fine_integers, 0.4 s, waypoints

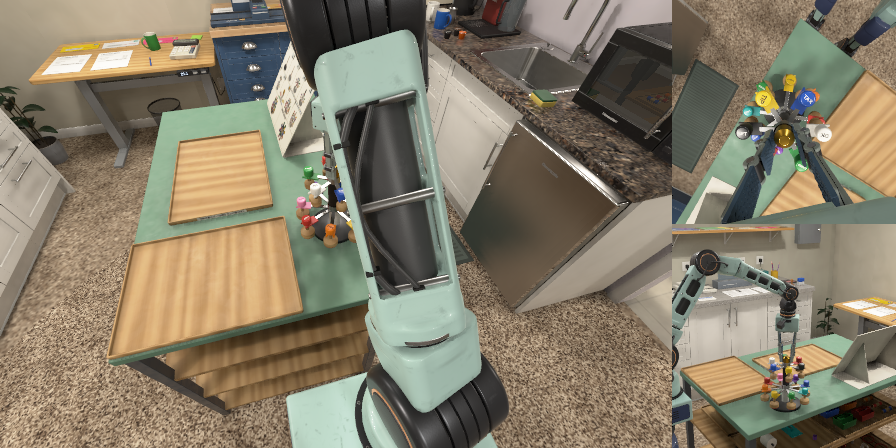R 559 -33 231, 0 0 -100, -75 66 0, 31. Base. Head -15 50. Camera -6 115 703, 62 -17 -77, -26 -97 0
55877,-3308,23073,-12926,28597,40,3069,0,0,0,-2614,8720

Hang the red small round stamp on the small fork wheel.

55906,-3321,23074,-12549,28763,38,0,1,12,0,-2601,8712
